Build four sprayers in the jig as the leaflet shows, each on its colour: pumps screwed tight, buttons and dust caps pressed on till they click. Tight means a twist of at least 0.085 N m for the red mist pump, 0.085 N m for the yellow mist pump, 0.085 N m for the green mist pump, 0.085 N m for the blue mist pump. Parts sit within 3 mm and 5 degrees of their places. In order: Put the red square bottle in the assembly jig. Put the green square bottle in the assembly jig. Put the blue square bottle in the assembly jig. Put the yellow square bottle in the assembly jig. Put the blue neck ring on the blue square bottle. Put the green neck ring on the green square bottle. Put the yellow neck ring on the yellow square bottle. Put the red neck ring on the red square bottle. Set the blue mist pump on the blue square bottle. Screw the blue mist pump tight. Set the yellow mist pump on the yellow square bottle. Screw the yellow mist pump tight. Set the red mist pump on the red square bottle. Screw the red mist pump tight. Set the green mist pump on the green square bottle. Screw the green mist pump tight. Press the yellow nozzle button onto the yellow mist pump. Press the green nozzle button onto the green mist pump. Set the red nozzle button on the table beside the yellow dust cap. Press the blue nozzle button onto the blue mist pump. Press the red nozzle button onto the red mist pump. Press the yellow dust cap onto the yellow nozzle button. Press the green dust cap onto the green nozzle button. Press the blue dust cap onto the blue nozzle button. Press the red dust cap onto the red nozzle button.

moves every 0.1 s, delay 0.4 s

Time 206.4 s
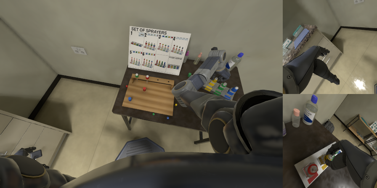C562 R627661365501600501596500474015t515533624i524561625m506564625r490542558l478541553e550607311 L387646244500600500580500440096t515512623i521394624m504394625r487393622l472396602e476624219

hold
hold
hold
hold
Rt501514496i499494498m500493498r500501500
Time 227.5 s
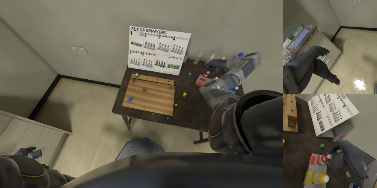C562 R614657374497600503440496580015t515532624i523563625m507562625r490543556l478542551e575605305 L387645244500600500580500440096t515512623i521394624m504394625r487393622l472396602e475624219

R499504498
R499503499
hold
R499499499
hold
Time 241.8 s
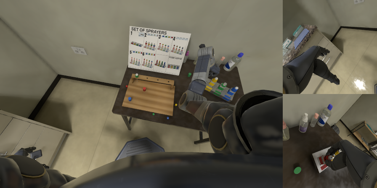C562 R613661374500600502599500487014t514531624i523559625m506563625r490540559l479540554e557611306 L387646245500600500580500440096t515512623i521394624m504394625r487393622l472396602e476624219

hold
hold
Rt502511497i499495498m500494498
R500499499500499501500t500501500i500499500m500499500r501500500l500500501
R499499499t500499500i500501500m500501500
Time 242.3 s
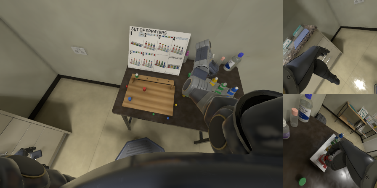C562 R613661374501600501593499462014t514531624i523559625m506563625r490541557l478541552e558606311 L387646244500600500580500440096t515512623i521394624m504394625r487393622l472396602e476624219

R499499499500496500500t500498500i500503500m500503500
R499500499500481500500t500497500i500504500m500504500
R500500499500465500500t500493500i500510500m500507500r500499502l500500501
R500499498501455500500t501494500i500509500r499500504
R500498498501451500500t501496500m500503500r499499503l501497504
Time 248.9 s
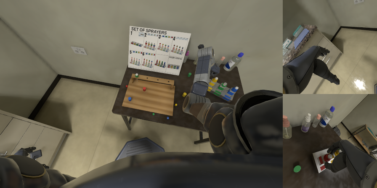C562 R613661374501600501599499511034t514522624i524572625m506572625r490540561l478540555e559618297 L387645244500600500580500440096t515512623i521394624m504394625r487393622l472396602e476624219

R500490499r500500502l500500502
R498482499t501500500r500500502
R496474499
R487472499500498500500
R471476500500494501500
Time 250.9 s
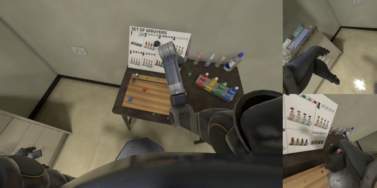C562 R544643373500600501577499564035t515522624i524572625m507572625r490540566l479539560e543624286 L387645244500600500580500440096t515512623i521394624m504394625r487393622l472396602e476624219

R447498498500487500500
R447500498500487501500
R448503499500487501500
R455508501501489501500e490493508
R465514500500492501500
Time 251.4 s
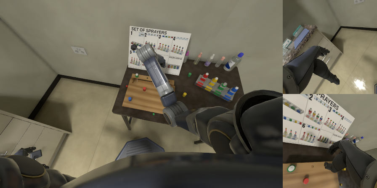C562 R514643372500600500559500581035t515522624i524572625m507572625r490540566l479539560e536622289 L387645244500600500580500440096t515512623i521394624m504394625r487393622l472396602e476624219

R478515500500495501500
R490513499
R498509499501499500500
hold
R501500499
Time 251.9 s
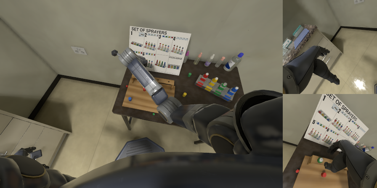C562 R492648372499600500544501590035t515522624i524572625m507572625r490540566l479539560e531619292 L387646244500600500580500440096t515512623i521394624m504394625r487393622l472396602e476624219

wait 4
R502500499
hold
hold
R501499500
hold
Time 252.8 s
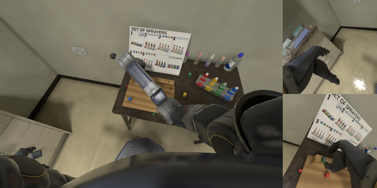C562 R491651372499600500543500590035t515522624i524572625m507572625r490540566l479539560e531620291 L387646244500600500580500440096t515512623i521394624m504394625r487393622l472396602e476624219

R501500499
R501505499
R501511499
R501516499
R501519499
R501516499
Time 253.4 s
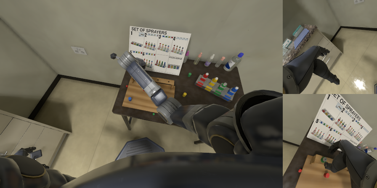C562 R491651372499600500543500590035t515522624i524572625m507572625r490540566l479539560e531620291 L387646244500600500580500440096t515512623i521394624m504394625r487393622l472396602e476624219

R501510499t500502500i500497500m500496500
R501504499t500511500i500489500m500488500
Ri500489500m500488500
Rt500510500i500493500m500494499
R500500499500499500500t500498500
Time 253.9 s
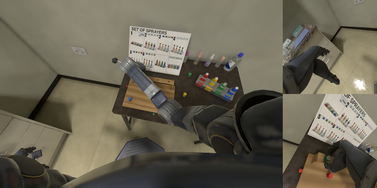C562 R492660372499600500543500590035t515522624i524572625m507572625r490540566l479539560e532621289 L387646244500600500580500440096t515512623i521394624m504394625r487393622l472396602e476624219

Rt501506498i499497499m499496498r500500499l500500499
R501499499t501513496i499493498m499492497r500500497l500500497
R501499499t502521493i498491497m499490496l501500497
Rr500500497
Rt502520493i498490496m500490496r500500497l501501498
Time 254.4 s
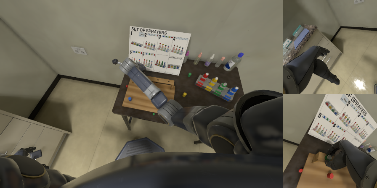C562 R492661372499600500542500591019t515529624i524562626m507563625r490540566l479539560e532621289 L387646244500600500580500440096t515512623i521394624m504394625r487393622l472396602e476624219

R501494499t501519494l501500498
R501486499r500500497l500500498
R501476500i499490497r500500497l500500498
R501468501
R500464501r500501497l500501498
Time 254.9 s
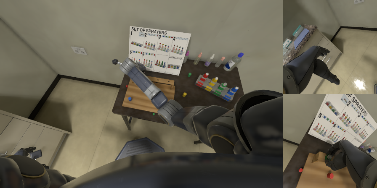C562 R492661372499600500542500591015t515532624i523562625m506561625r490540562l479540556e532621289 L387646244500600500580500440096t515512623i521394624m504394625r487393622l472396602e476624219

R501464500
R512468497500498500500
R525474495500496500500r499501499l500501499
R539483494500495500500
R549488495500493500500
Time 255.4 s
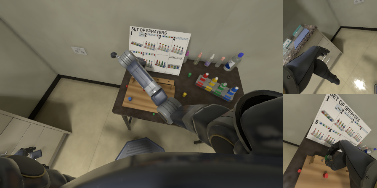C562 R492645373499600501542500591015t515531624i524561625m506561625r491540558l479540553e530619293 L387646244500600500580500440096t515512623i521394624m504394625r487393622l472396602e476624219

R552492494500492500500m499490497r500502499l500501499
R552495494500491500500
R551496493500491500500
R550497492500492500500
R551499492501492500500
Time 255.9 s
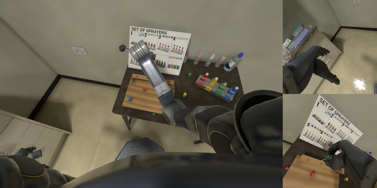C562 R510634371499600501533500594015t515531624i524561625m506561625r490541557l478541552e540623287 L387646244500600500580500440096t515512623i521394624m504394625r487393622l472396602e476624219

R552500493501492500500
R551499492500492500500
R551499492500492500500
R551498493500491500500
R551498494500491500500
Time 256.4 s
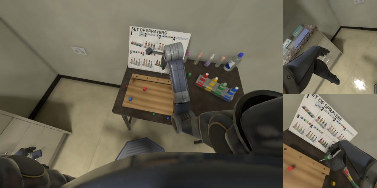C562 R539633367498600501517499598014t515532624i524561625m505561626r490543556l478542551e549628278 L387646245500600500580500440096t515512623i521394624m504394625r487393622l472396602e476624219

R551498494501492499500
R551498493501492499500
R551498493500492500500
R551498494500491500500
R552498494501491500500
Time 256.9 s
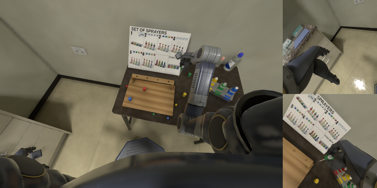C562 R567632364498600501501499600014t515532624i524561625m505561626r490543556l478542551e554627278 L387646245500600500580500440096t515512623i521394624m504394625r487393622l472396602e476624219

R553498493501492500500
R552497492501492499500e530487512
R550496492501492499500
R550498492500492500500
R550499493500492500500
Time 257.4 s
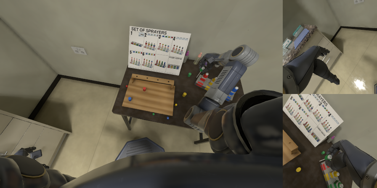C562 R596632361497600502485497599014t515532624i524561625m505561626r490543556l478542551e566622286 L387645245500600500580500440096t515512623i521394624m504394625r487393622l472396602e476624219

R550502493501492499500
R548505492501492499500
R539510493501494499500
R527515495500496499500
R514514497500498499500
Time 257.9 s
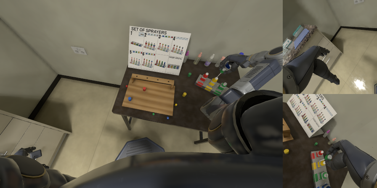C562 R625631358497600502469497595014t515532624i524561625m505561626r490543556l478542551e584611292 L387645245500600500580500440096t515512623i521394624m504394625r487393622l472396602e475624219

R504510499
R500506499
hold
hold
Ri497490497m500490495
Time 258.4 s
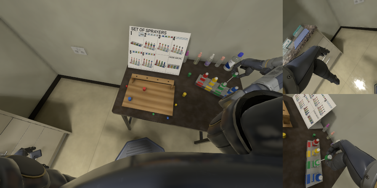C562 R641638356497600503461496592014t515532624i524561625m505561626r490543556l478542551e592604292 L387645245500600500580500440096t515512623i521394624m504394625r487393622l472396602e475624219

hold
hold
R498498499
R497498499
hold
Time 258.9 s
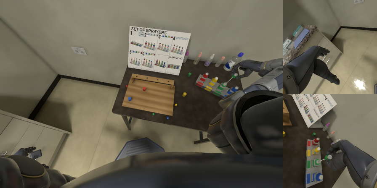C562 R641639356498600503461496592014t515532624i524561625m505561626r490543556l478542551e592604292 L387645245500600500580500440096t515512623i521394624m504394625r487393622l472396602e475624219

hold
hold
R499503498
R499507498
R500511498
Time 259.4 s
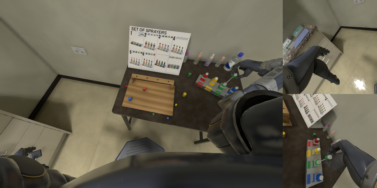C562 R640639356498600503461496592015t515531624i523561625m505561625r490543556l478542551e592605292 L387645245500600500580500440096t515512623i521394624m504394625r487393622l472396602e475624219

R500515498
R500520499
R499523499t500519493
R499522499
R499518499
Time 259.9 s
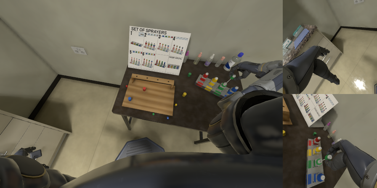C562 R641644355498600503461496592015t515531624i523561625m505561625r490543556l478542551e592606291 L387645245500600500580500440096t515512623i521394624m504394625r487393622l472396602e475624219

R499512499
R499507499
hold
R499500499
hold
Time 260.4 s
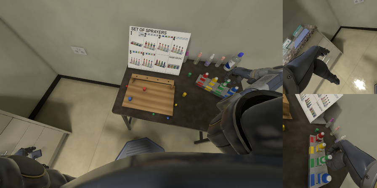C562 R640655355498600503461497592015t514531624i523561625m505561625r490543556l478542551e591607290 L387645245500600500580500440096t515512623i521394624m504394625r487393622l472396602e475624219

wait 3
R499500499
R499502499
R499503499
R500502499
R500502498
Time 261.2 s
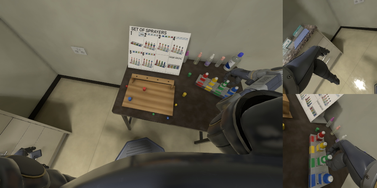C562 R640657355498600503461496592015t514531624i523561625m505561625r490543556l478542551e591607290 L387645245500600500580500440096t515512623i521394624m504394625r487393622l472396602e475624219

R500503498
R500505499
R499499499
hold
hold
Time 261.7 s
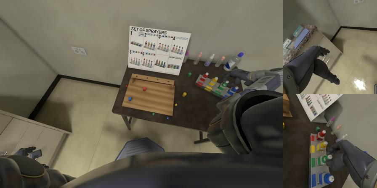C562 R641658355498600503461496592014t514532623i523561625m505561625r490543556l478542551e591607290 L387645245500600500580500440096t515512623i521394624m504394625r487393622l472396602e475624219

hold
hold
hold
hold
R500498499
R500497499
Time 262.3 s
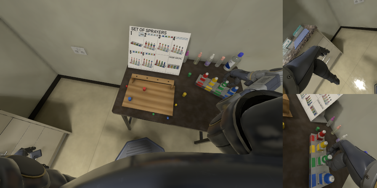C562 R640658355498600503461496592015t514532623i523561625m505561625r490543556l478542551e591607290 L387645245500600500580500440096t515512623i521394624m504394625r487393622l472396602e475624219

hold
R500499499
R500501499
R500502499
R499503499
R499503499
R499504499t502519494i499489496
